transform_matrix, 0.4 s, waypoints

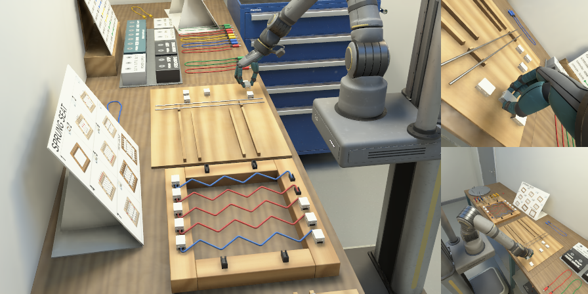R 349 -283 41, 0 0 -100, 100 -1 0, 14, tips 13 25 104, 20 51 106, 5 51 105. Base. Camera 621 1302 743, -10 -86 -51, -99 12 -2
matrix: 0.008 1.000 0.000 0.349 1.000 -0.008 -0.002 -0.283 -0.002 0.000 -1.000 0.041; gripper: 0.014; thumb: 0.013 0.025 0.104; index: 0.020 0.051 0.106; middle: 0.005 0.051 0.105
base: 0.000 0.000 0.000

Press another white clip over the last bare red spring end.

matrix: 0.008 0.997 -0.070 0.420 1.000 -0.008 0.003 -0.153 0.003 -0.070 -0.998 0.091; gripper: 0.000; thumb: 0.015 0.044 0.098; index: 0.018 0.042 0.102; middle: 0.004 0.042 0.102
